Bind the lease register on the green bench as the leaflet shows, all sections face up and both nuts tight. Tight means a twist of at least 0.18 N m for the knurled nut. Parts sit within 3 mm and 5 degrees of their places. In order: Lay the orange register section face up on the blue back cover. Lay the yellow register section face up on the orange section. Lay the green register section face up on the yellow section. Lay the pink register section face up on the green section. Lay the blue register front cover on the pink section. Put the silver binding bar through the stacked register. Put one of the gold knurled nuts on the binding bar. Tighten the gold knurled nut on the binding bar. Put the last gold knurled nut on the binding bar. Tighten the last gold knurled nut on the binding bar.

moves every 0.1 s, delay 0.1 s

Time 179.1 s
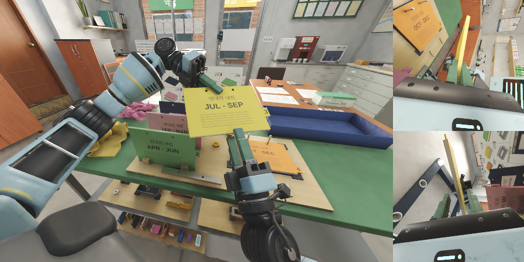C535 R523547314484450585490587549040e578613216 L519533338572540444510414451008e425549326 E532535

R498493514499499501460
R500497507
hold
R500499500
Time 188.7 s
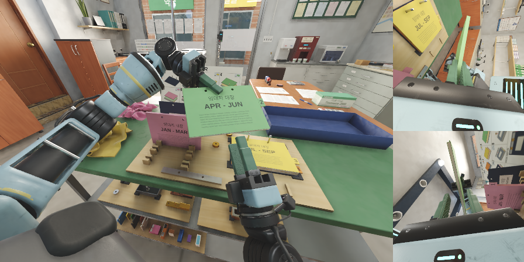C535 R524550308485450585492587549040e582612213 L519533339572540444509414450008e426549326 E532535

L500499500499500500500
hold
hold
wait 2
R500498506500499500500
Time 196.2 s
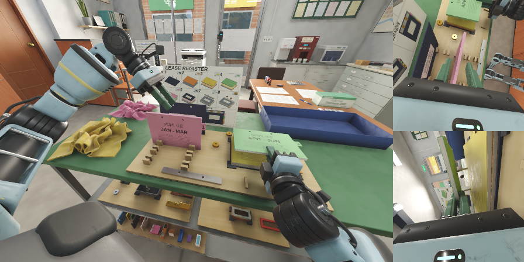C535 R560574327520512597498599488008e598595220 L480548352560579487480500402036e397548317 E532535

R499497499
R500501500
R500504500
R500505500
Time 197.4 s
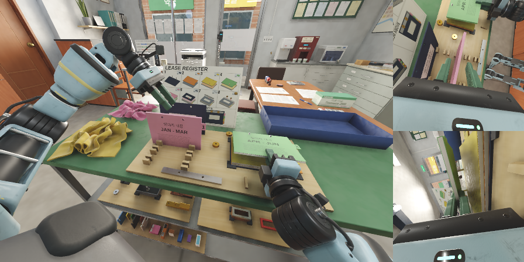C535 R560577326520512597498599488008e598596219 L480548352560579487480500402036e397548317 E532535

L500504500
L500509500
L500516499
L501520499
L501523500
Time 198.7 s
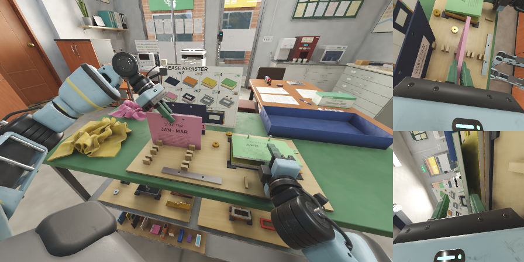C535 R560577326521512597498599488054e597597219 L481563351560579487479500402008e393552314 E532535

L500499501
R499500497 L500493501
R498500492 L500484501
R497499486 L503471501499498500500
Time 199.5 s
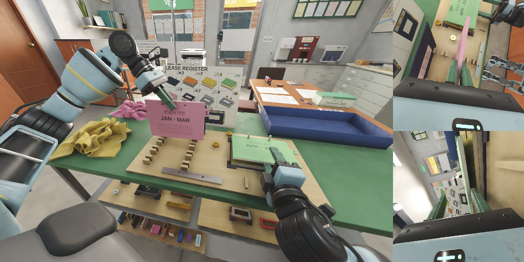C535 R558576319521512597498599488058e598598216 L484548351561578483482492402008e401548319 E532535

R480481493509495500491 L529479494478493500500
R473479493513492500500 L530482493478493500500
R469477492517490500495e495507496 L529484493478492500500
R468478491519489500500 L528488492478492500500
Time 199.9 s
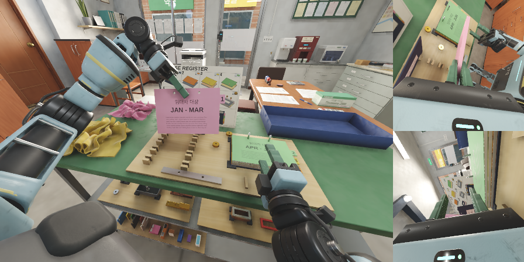C535 R551568316515502599498600499052e596600216 L494539349562571468491466406008e414544324 E532535

R468478491519489500497 L528491490477493500500
R468479490519489500500 L528493489477493500500
R468479490519489499496 L527495488478492500500
R472481491517490499500 L524497487479493499500
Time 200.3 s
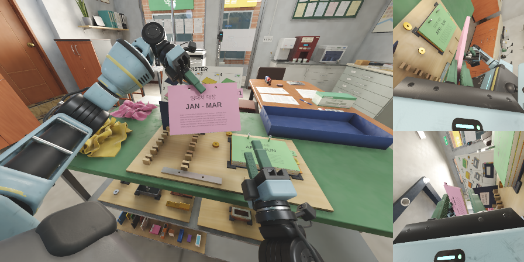C535 R537559312499474597496597525046e592605214 L507534345566558453501436423008e424545326 E532535

R476484492514492500500 L522499487481494499500
R484489494510494500500e490507500 L516499491486495500500
R491494496506497500500e496503501 L510499494490497500500
Re499501500 L505499497
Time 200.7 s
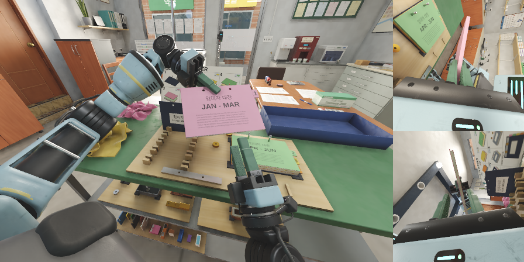C535 R525551308486452587492588547042e586609214 L518533339572542445508416447008e426549326 E532535

R499499500501499500503
L500500500499500500500
R500500500500500500500
hold
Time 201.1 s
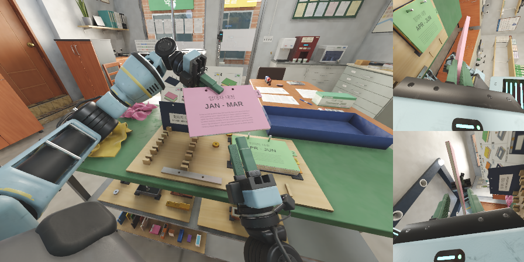C535 R524550308484450585491586549042e585610214 L519533338573540444509414451008e427550327 E532535

R500500500500500500503
R500500500500500500497
hold
hold
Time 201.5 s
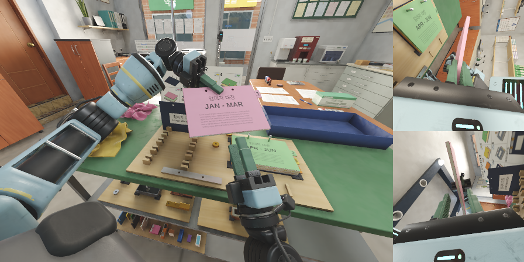C535 R524550308485450585491586549040e585610214 L519533338572539443509413451008e427550327 E532535

hold
R499497505
R499494511
R498491519499499501500
R497489524
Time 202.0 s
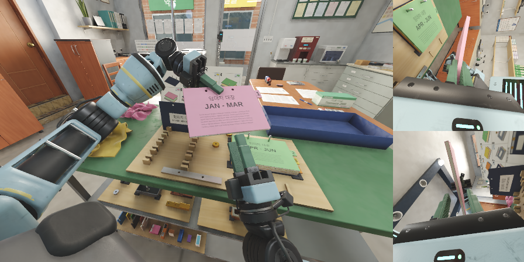C535 R524549310485450585491586549040e585609216 L519533338572539443509413451008e427550327 E532535

R497489521
R498493515499499500460
R499496507
R500499502500500500500
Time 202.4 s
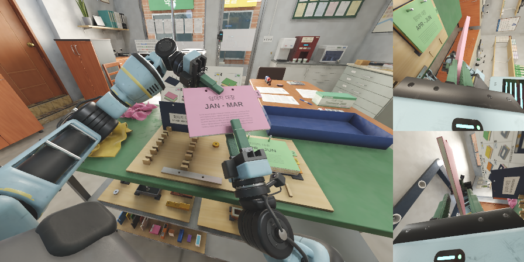C535 R523545319484451586490587548035e583605224 L519533338572539443509413451008e427550326 E532535

hold
L500498499
hold
L500499499500500499522
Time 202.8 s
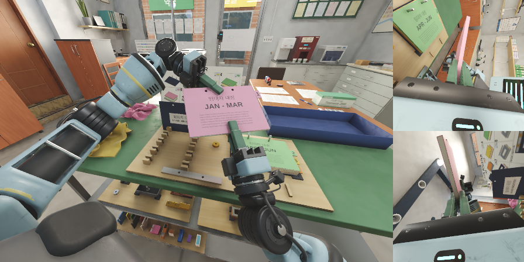C535 R523544319484450585490587549008e583605224 L519534339572540444509413451008e427550327 E532535

hold
hold
hold
L499500501499500500506
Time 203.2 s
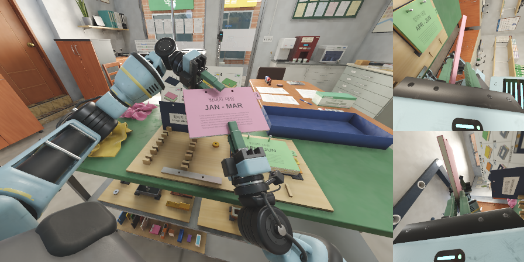C535 R523545319484451586490587548008e583604224 L519533338573539444508414450030e427550327 E532535

L494497505
L487493510
R501500500500500500500 L477488518e494488499
R505502501498501500500 L469485524501500500500
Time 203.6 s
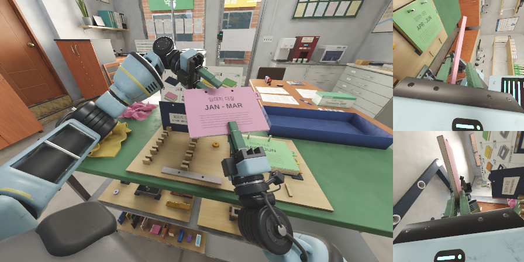C535 R523545319484451586490587548008e583604224 L517532340573539443508413451036e426549326 E532535

R513506503494504500500 L467487526505501500500
R522511505490507500500 L471495526510503500500
R531517507485509500500 L478505524515505500500
R537521509482511500500e524482498 L483514523520507500500
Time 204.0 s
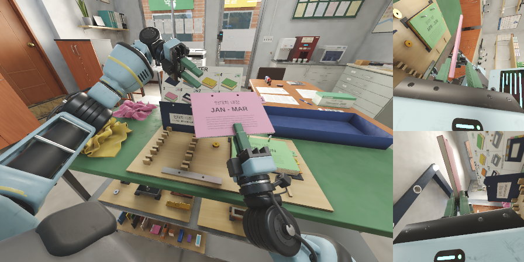C535 R528548321489459591492591540008e587602224 L503527352572543445507417445036e426543326 E532535

R539523508481512499500 L485519522523508501500
R540523508481512499500 L486520522524508501500
R540522507481511500500 L487520522524508500500
R538521506482511500500 L487520522524508500500
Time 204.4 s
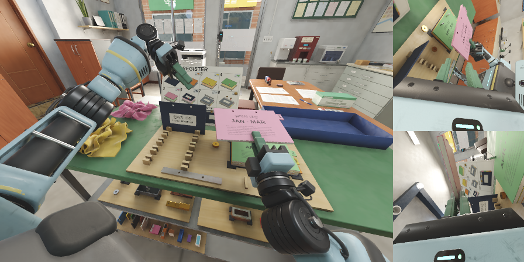C535 R545558324505487599497599513008e596595223 L496534361566559454500438421036e428539326 E532535

R531522505485509500500 L486520522524508500500
R523521504489507500500 L486519522524508500500
R514517502494504500500 L487518522523508500500e488500498
R506512500498502500500 L488516521522507500500
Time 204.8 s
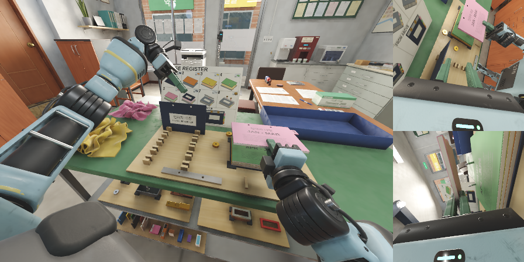C535 R559568327519511598497599490008e600591223 L490543371562573469488470405036e426539326 E532535

R501507500 L491512515517505500500
L495508509511503500500
R500500500 L498504505
hold
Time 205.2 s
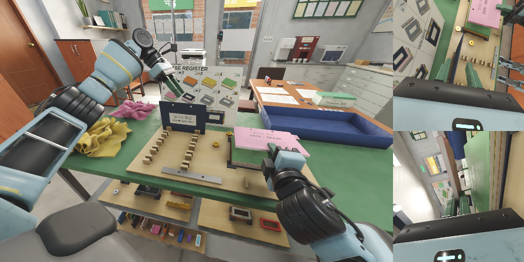C535 R560571327520513597497599488008e600591222 L486548378560579484480495402036e421540325 E532535

L500500500500500500500
hold
hold
R499501499501500499500
R499503499e501500498
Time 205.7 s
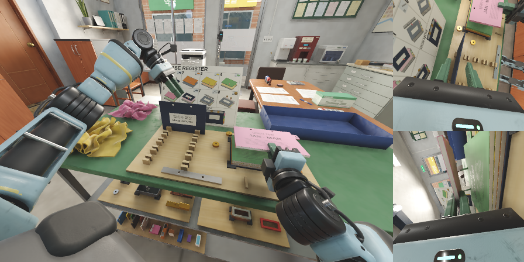C535 R560571327520513597497599488008e600591222 L486548378560579484480496402036e421540325 E532535

R499505499501500500500e501501497
R500504499
R499505499501500500500
R499505500
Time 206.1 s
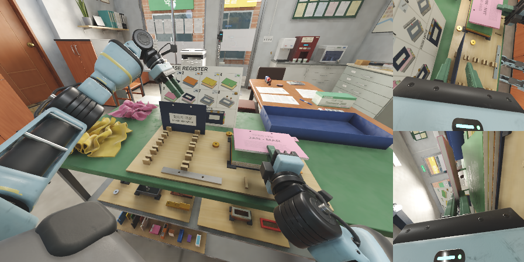C535 R560573326521512597498599488008e600592221 L486549378560579484480496402036e421540325 E532535

R499506500
R500506500
R500505500
R500504500
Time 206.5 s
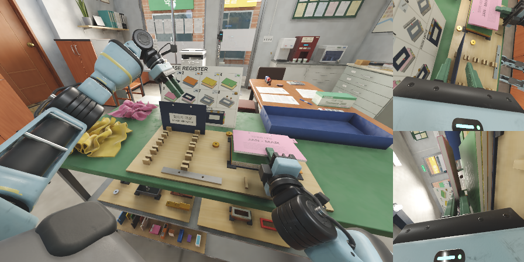C535 R560575326521511597498599489008e599594220 L486549378560579484480496402036e421540325 E532535

hold
R500500500
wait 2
L500503500
L500508499
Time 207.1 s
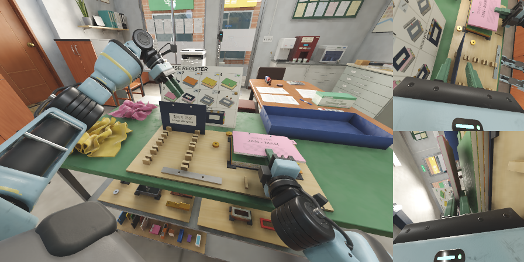C535 R560577326521512597498599489008e599594219 L486549378560579484480496402036e421540325 E532535

L499515498501500500500
L499520498
L500522498
L500522498
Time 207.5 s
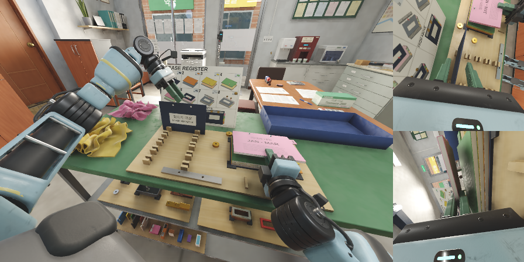C535 R560577326521512597498599489008e599594219 L486555378560579485480497402036e418544325 E532535

L500517499
R500499499501500500534 L500511500501500500464
L500505499
hold
